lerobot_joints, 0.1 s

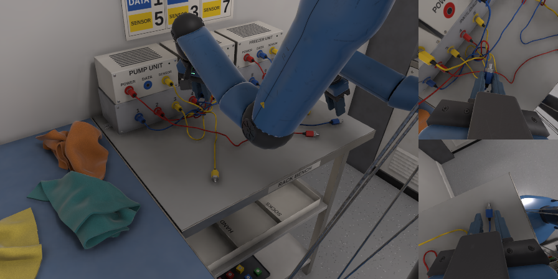R joints -6 -5 105 -24 -106 104, 379 -274 62, -10 -41 -91, -97 23 0, 28. L joints -4 15 96 18 -98 -52, 561 110 146, 18 -33 -93, -87 -48 0, 18. Torso joints 800. Base. Camera -162 613 629, 65 -48 -59, -58 -82 2
{"right_j1.pos": -5.8, "right_j2.pos": -5.5, "right_j3.pos": 104.8, "right_j4.pos": -24.4, "right_j5.pos": -106.4, "right_j6.pos": 103.5, "right_grip.pos": 30, "left_j1.pos": -4.2, "left_j2.pos": 15.3, "left_j3.pos": 95.6, "left_j4.pos": 18.4, "left_j5.pos": -98.1, "left_j6.pos": -52.1, "left_grip.pos": 19, "t1.pos": 800.3, "forward.pos": 0.0, "left.pos": 0.0, "turn_left.pos": 0.0}

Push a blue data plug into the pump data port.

{"right_j1.pos": -5.8, "right_j2.pos": -5.6, "right_j3.pos": 104.9, "right_j4.pos": -24.4, "right_j5.pos": -106.4, "right_j6.pos": 103.6, "right_grip.pos": 30, "left_j1.pos": -2.2, "left_j2.pos": 14.0, "left_j3.pos": 97.9, "left_j4.pos": 15.5, "left_j5.pos": -94.5, "left_j6.pos": -39.9, "left_grip.pos": 0, "t1.pos": 800.3, "forward.pos": 0.0, "left.pos": 0.0, "turn_left.pos": 0.0}
